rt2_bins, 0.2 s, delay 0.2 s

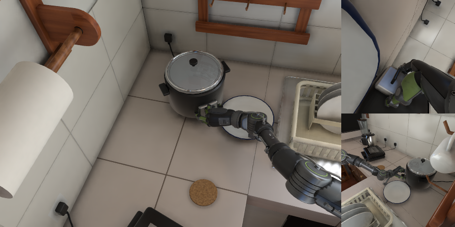R 653 -523 975, 59 -75 -31, 79 61 0, 79, tips 15 2 113, 26 98 111, 7 97 114, -12 46 56, -26 44 52. Camera 480 201 1979, 25 -54 -80, -95 -30 -10

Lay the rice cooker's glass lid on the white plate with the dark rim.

0 119 141 136 128 128 128 0 128 128 128 128 129 128 128 129 128 128 128 128 128 128 128
